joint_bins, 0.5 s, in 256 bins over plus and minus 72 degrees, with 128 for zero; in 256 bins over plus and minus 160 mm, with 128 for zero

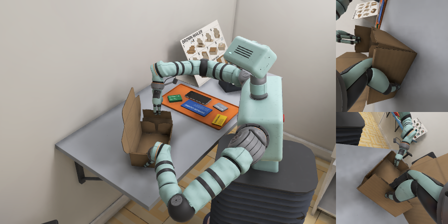R joints 71 52 -44 98 126 -98 -5, 496 -119 128, 0 -13 -99, -1 99 -13, 0, tips 12 33 104, 18 44 106, 4 45 106. L joints 51 59 -54 121 61 -54 -2, 489 119 17, 49 7 -87, -16 99 -1, 4, tips 11 -25 104, 18 -41 105, 4 -42 105. Torso joints 205. Base. Camera 132 1171 1098, 19 -79 -59, -97 -24 0

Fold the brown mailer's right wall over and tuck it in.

110 132 143 124 133 133 107 27 128 120 129 128 136 129 128 134 129 128 128 128 128 128 128 128 0 128 128 128 128 126 129 128 128 128 128 128 128 128
